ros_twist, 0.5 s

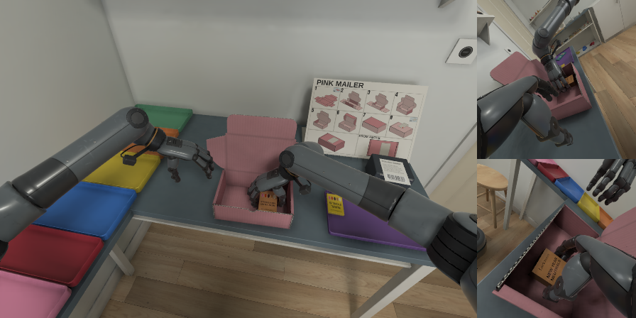R 606 -13 807, 0 -9 -100, 2 100 -9, 67, tips 16 5 124, 27 88 125, 6 89 124, -16 89 122. L 581 217 923, 4 -16 -99, -24 96 -17, 80, tips 17 2 124, 28 -95 125, 6 -95 125, -17 -95 121. Base. Head 9 41. Camera 133 13 1403, 74 11 -66, 15 -99 0

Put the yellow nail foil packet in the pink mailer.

right_twist: {linear: {x: -0.001, y: 0.000, z: 0.053}, angular: {x: 0.00, y: 0.00, z: 0.00}}
right_gripper: {position: 0.068}
right_thumb: {thumb_x: 0.002, thumb_y: 0.002, thumb_z: 0.000}
right_index: {index_x: 0.000, index_y: 0.000, index_z: 0.000}
right_middle: {middle_x: 0.000, middle_y: 0.000, middle_z: 0.000}
right_ring: {ring_x: 0.000, ring_y: 0.000, ring_z: 0.000}
left_twist: {linear: {x: 0.000, y: 0.000, z: 0.000}, angular: {x: 0.00, y: 0.00, z: 0.00}}
left_gripper: {position: 0.080}
left_thumb: {thumb_x: 0.000, thumb_y: 0.000, thumb_z: 0.000}
left_index: {index_x: 0.000, index_y: 0.000, index_z: 0.000}
left_middle: {middle_x: 0.000, middle_y: 0.000, middle_z: 0.000}
left_ring: {ring_x: 0.000, ring_y: 0.000, ring_z: 0.000}
cmd_vel: {linear: {x: 0.000, y: 0.000}, angular: {z: 0.000}}
head: {pan: 0.00, tilt: 0.00}
